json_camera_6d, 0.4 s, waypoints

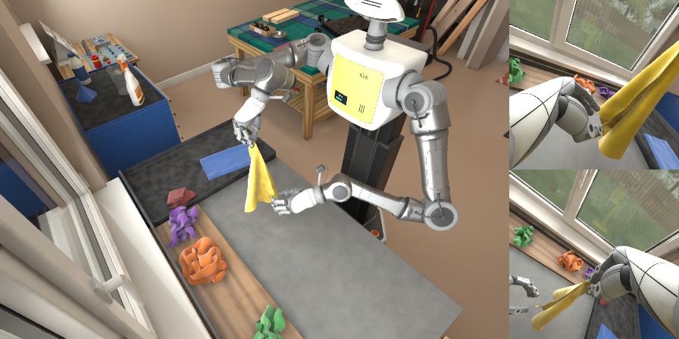R -13 -94 999, 7 70 71, -80 46 -37, 0, tips 17 44 135, 27 55 136, 7 53 137, -11 51 131. L 89 103 1110, -59 -5 81, 69 -55 47, 26, tips 15 -29 134, 25 -71 135, 6 -72 135, -11 -72 131. Base. Camera 1061, -7 -69 -72
{"right": {"position": [-0.013, -0.094, 0.999], "rotation": [0.591, 0.547, -0.593, -0.804, 0.465, -0.371], "gripper": 0.000, "thumb": [0.017, 0.044, 0.135], "index": [0.027, 0.055, 0.136], "middle": [0.007, 0.053, 0.137], "ring": [-0.011, 0.051, 0.131]}, "left": {"position": [0.089, 0.103, 1.110], "rotation": [-0.424, -0.832, -0.358, 0.689, -0.553, 0.469], "gripper": 0.026, "thumb": [0.015, -0.029, 0.134], "index": [0.025, -0.071, 0.135], "middle": [0.006, -0.072, 0.135], "ring": [-0.011, -0.072, 0.131]}, "base": [0.000, 0.000, 0.000]}

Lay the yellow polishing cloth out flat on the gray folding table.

{"right": {"position": [-0.013, -0.094, 0.999], "rotation": [0.591, 0.548, -0.593, -0.804, 0.465, -0.372], "gripper": 0.000, "thumb": [0.020, 0.067, 0.125], "index": [0.022, 0.041, 0.131], "middle": [0.006, 0.045, 0.132], "ring": [-0.011, 0.051, 0.131]}, "left": {"position": [0.065, 0.091, 1.135], "rotation": [-0.425, -0.831, -0.358, 0.687, -0.554, 0.470], "gripper": 0.026, "thumb": [0.015, -0.030, 0.134], "index": [0.025, -0.072, 0.135], "middle": [0.006, -0.071, 0.136], "ring": [-0.011, -0.072, 0.131]}, "base": [0.000, 0.000, 0.000]}
